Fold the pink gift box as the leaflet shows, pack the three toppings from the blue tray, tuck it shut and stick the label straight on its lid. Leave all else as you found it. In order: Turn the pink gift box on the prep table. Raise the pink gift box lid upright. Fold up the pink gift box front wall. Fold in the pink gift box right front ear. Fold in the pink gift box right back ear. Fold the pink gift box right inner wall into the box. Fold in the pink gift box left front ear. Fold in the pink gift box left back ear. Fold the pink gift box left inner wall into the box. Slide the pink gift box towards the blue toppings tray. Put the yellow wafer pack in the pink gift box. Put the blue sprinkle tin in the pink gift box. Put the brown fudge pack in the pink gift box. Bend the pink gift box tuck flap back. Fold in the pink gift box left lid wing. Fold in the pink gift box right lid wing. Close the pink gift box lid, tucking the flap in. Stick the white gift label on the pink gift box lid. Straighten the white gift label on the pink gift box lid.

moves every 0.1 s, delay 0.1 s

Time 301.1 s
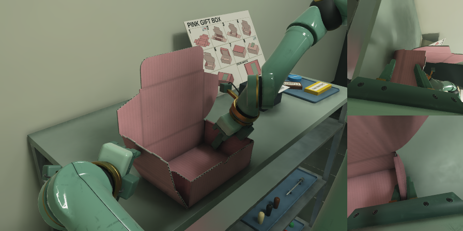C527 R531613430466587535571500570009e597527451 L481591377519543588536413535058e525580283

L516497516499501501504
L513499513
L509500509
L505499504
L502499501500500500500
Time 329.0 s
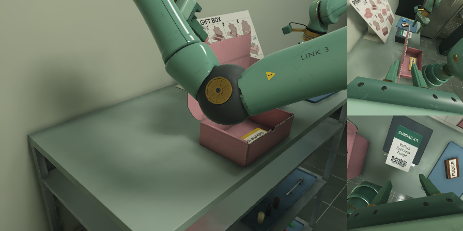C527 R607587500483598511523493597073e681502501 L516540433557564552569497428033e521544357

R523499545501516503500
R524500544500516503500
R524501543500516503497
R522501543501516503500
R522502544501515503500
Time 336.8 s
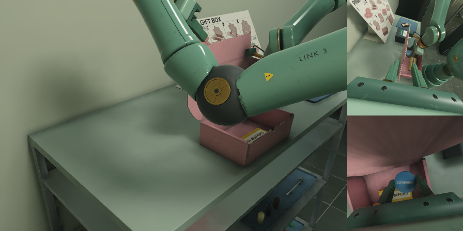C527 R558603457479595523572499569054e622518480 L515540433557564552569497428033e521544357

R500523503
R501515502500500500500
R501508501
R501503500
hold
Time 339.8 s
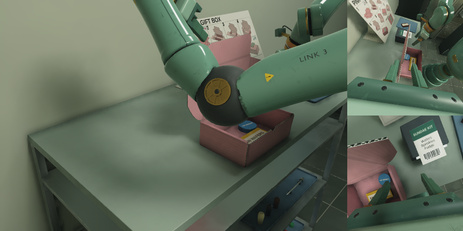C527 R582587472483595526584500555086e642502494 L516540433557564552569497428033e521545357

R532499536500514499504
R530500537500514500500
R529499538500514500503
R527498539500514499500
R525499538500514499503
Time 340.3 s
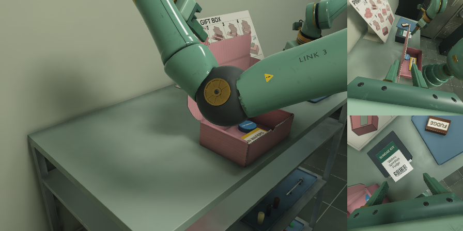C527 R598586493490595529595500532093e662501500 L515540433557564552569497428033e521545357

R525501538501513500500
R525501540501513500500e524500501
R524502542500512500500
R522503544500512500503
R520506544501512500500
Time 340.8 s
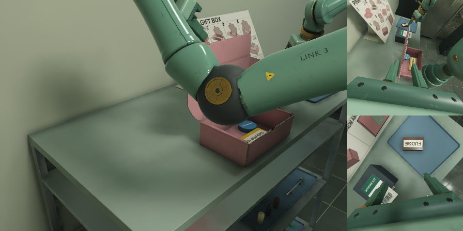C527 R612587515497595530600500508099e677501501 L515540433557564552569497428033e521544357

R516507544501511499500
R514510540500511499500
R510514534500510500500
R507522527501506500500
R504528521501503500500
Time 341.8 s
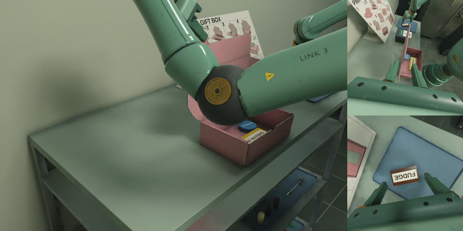C527 R620604542505595531599500485099e674513501 L515540433557564552569497428033e521544357

hold
R500501500500500500497
R500508503500500500507
R499515505
R499518506
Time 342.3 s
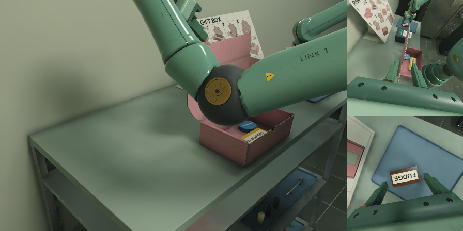C527 R620608544505595530599499485096e672515501 L515540433557564552569497428033e521544357

R500517506
R501511503
R501503500501500500503
hold
R501499500500500500495
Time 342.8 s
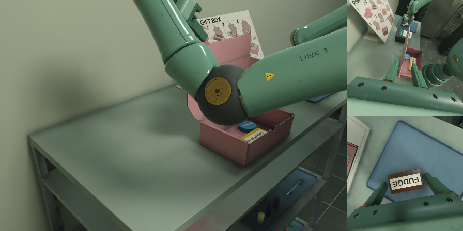C527 R620613545505595531599499485099e670519501 L515540433557564552569497428033e521544357

hold
hold
R500499500500500500495
hold
R500500499500500500495
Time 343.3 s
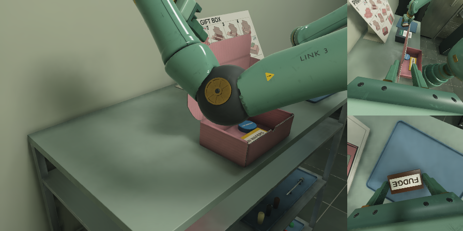C527 R620613545505595530599499485089e670519501 L515540433557564552569497428033e521544357

hold
R500500499500500501495
hold
R500500499500500500495
hold
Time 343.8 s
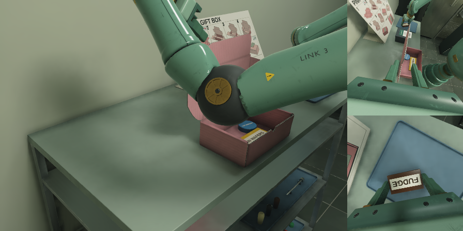C527 R620613545505595531599500485084e670519501 L515540433557564552569497428033e521544357

hold
hold
R500500500500500500504
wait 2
R501491499
R501481498
R500472494500499500500
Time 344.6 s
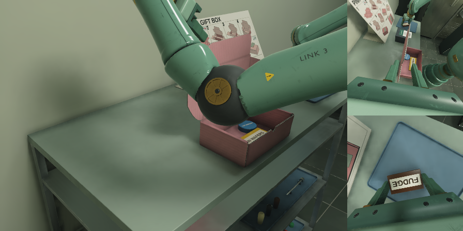C527 R620610545505595531599499485084e670518501 L515540433557564552569497428033e521544357

R498467488500498500500
R496465479500495500500e515477501
R495466471500493500500
R493473465499491500500
R490479462499490500500
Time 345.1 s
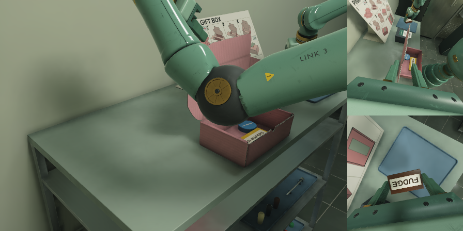C527 R618593534502595532600500494084e678507501 L515540433557564552569497428033e521544357

R487486461500489499500
R484491459500487499500
R481494457499486500500e488492500
R479494456499486500500
R478495456500487500500
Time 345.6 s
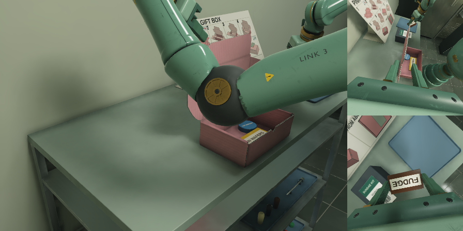C527 R609587510494595531598500520084e676501501 L515540433557564552569497428033e521545357

R476495457500487500500
R476497460499487500500
R476499461499487500500
R474499461500487500500
R472500461500486500500
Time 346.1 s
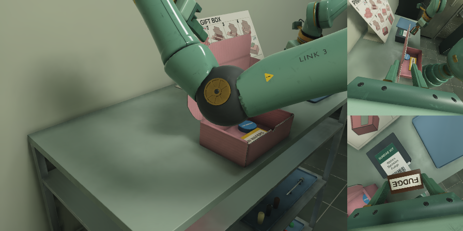C527 R597586490488595528591499541084e664501500 L515540433557564552569497428033e521545357

R471501462500486501500
R470501463500487501500
R469500466500489500500
R467499467499491500500
R465499467499494501500
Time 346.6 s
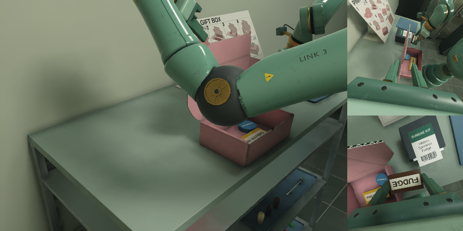C527 R580586471482595525579499561084e645502495 L515540433557564552569497428033e521545357

R465500467500496501500
R464501467500497500500
R463500468500497500500
R465500470500497501500
R467501472500497501500
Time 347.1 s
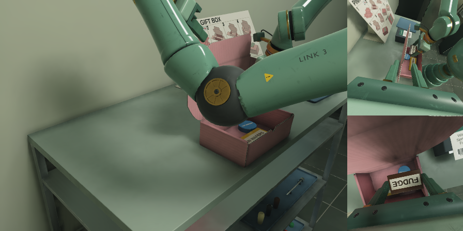C527 R560587453480595524575499567084e624504483 L515540433557564552569497428033e521545357

R468504475500497501500
R469510479
R472523486500499501500
R476534492
R485539498e492529481
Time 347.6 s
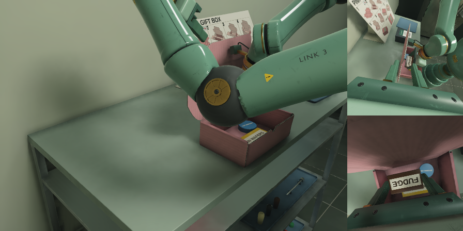C527 R543595442480595523572499569084e611513468 L515540433557564552569497428033e521545357

R494539502
R499532503
R501523502
R501514501
R501508500
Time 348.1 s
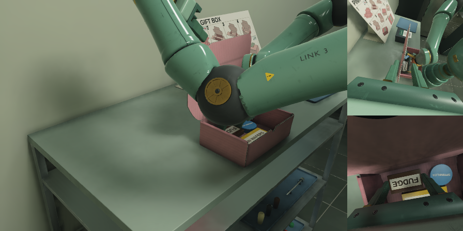C527 R540611442479595523572500569084e609526461 L515540433557564552569497428033e521544357

R501503500
hold
hold
hold
R501500500500500500514
R501500500500500500509
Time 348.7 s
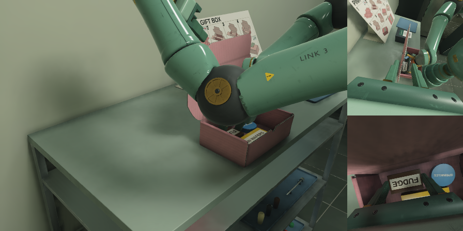C527 R540613442479595523572500569085e609528460 L515540433557564552569497428033e521544357

hold
hold
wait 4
R501493499
R502484498
R504476497
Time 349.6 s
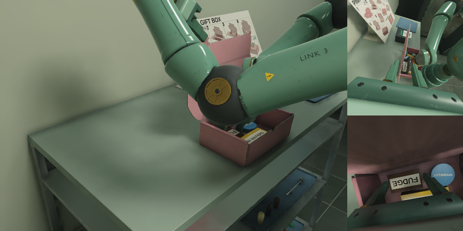C527 R541612442479595523572500569093e609527461 L515540433557564552569497428033e521544357

R506470497500500500493
R512465500e504470515
R518464502500500500483
R522471504
R525482506500500499489
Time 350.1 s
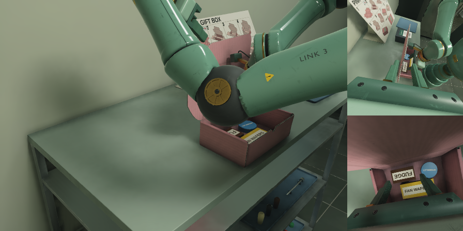C527 R546596442478595523572500569076e611514468 L515540433557564552569497428033e521545357

R529491512 L502502502
R533495517500500499487 L504505505
R537498519 L508508508
R538499520500500499490 L510511509500500500503
R535500519 L512512510
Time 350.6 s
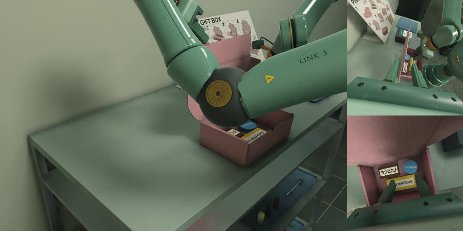C527 R562590448478595523572500570052e621506480 L517542435557564552569497428033e522546359

R531503518500501500493 L512512511500500499497
R526515515 L512513511
R520528511500500499497 L511513511
R511532507 L511511510
R504531502 L510510509e511509510
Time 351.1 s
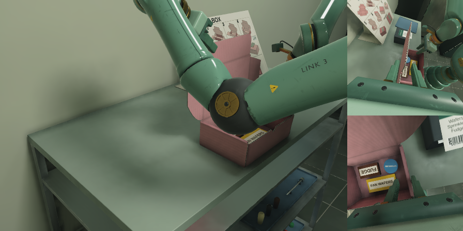C527 R577596457479595523572500569032e633509489 L523549441557564551569496428031e527552363

R502525500 L508509507
R501518499 L506507505500500500503
R500510500 L504503503
L501500501500500500496
hold
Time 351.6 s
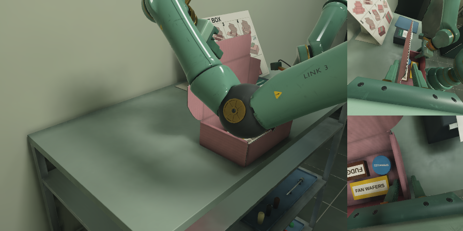C527 R578609458479595523572499569032e633518488 L527553445558564551569496428034e532555366

R500499499500500500468 L500499499
hold
hold
hold
hold
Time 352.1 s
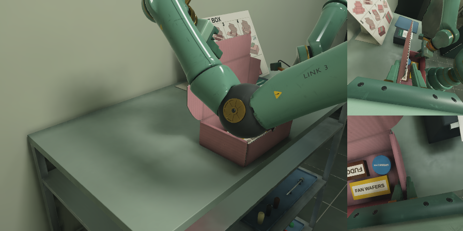C527 R578609457479595523572500569009e633518488 L527553444558564551569496428030e531555366

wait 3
L501500500500500500470
hold
hold
L500499499
hold
R501500500
hold
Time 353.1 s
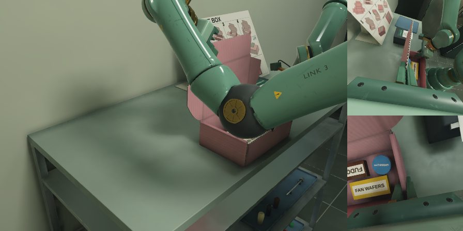C527 R578609457479595522572500569009e633518488 L527553444557564551569496428002e532555366

hold
Le495497495
Le487491487
Le482486481
L500499499e481482480
Le481480480
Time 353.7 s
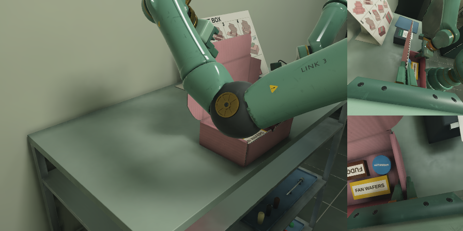C527 R578609457479595522572500570009e633518489 L527553445558563552569496428002e527552361

Le481478481
L500499499e482476483
Le484474485
Le486473487
Le487472489
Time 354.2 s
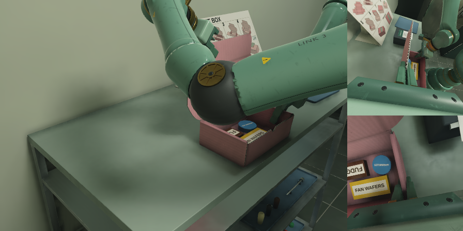C527 R578609457479595522572500570009e633518489 L527553445558563552569496428002e518541352

Le489472491
Le490472493
Le492474494
L501499498501500503500
L501499498504500506500
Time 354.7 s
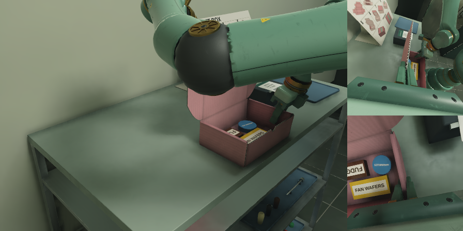C527 R578609457479595522572500570009e633518488 L527553445558563552569496428002e513527347

L501499497506500508500
L502500497508500510500
L503500496510500511500
L504501496510500512500
L503501496511500512500e501502481
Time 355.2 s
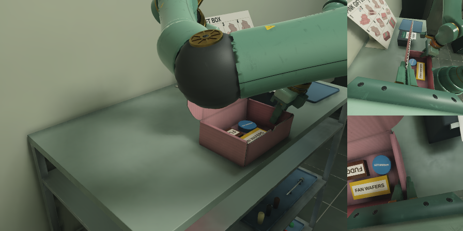C527 R578609457479595522572500569009e633518488 L529553443547562563568521429002e513529338

L503501496511500512500
L503501496511499513500
L503502496512499513500
L502502497512499512500
L502502497512500512500
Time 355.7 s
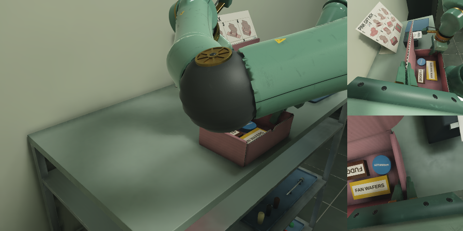C527 R578609457479595522572500569009e633518488 L530554441535556575561547436002e514531329

L502502498512500512500
L502502498512500512500
L502503497512499512500
L502503497512499511500
L501504497511499511500
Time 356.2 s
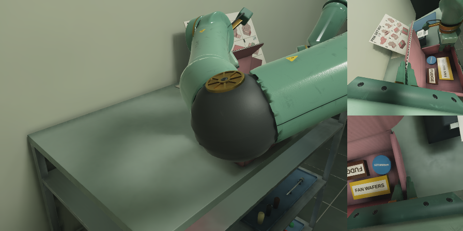C527 R578609457479595522572500569009e633518488 L532556440524544586548571449002e517535321

L501504498511500512500
L501504498512500512500
L501505498512500511500
L502505498511500511500
L502505498511500511500
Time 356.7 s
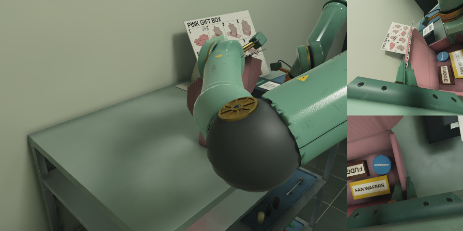C527 R578609457479595522572500569009e633518488 L532558439517529594531589467002e521540315

L501506498511500511500
L501506499511500511500
L500506499511500511500
L500505500511500510500
L499505500511499510500
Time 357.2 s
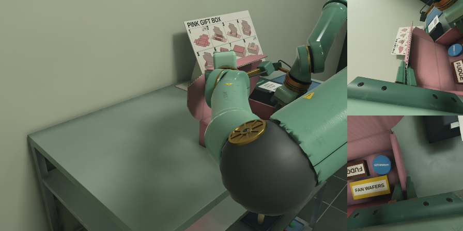C527 R578609457479595522572500569009e633518488 L533561438512510599511599489002e524544312

L499505500511499511500
L499505500510500510500
L499505500509500509500
L499504500508499507500e506511503
L499503500505499505500
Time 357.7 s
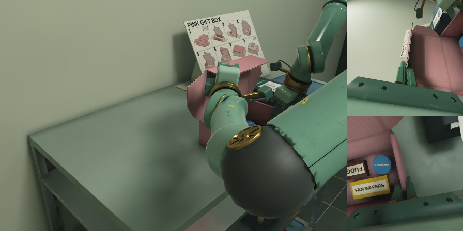C527 R578609457479595522572500569009e633518488 L533563438512493599492599509002e525547314

L499502500503499503500
hold
hold
hold
L499501500500499499520
hold
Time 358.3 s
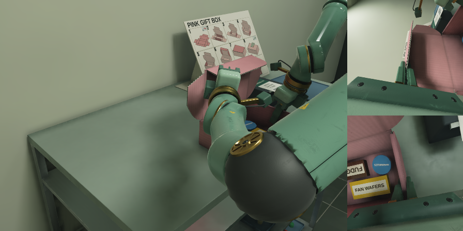C527 R578609457479595522572500569009e633518488 L533563438513489599488599512013e526549314

L500500500
hold
L500500500499500499507
L500499499497500498500
L501498497495500496503
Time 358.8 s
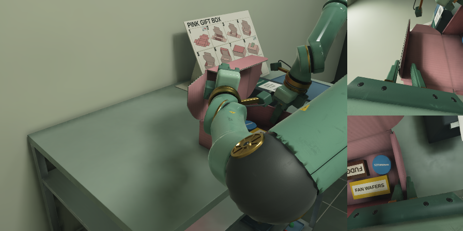C527 R578609457479595522572500569009e633518488 L533564438512490599490599511030e526549314

L501497492493500493500
L499495481491500491503
L495494465490500491500
L492496463490501490500
L489499475489502488500
